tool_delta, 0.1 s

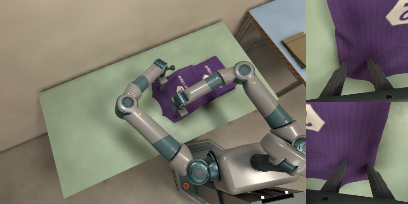R 122 1191 339, 0 100 0, 45 0 -90, 52. L 10 1192 546, 0 100 0, 44 0 -90, 52. Base. Camera 1234, -3 94 33, 100 3 0

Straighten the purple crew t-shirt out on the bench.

R500501504500500505500 L501499503500500505500 B500500500
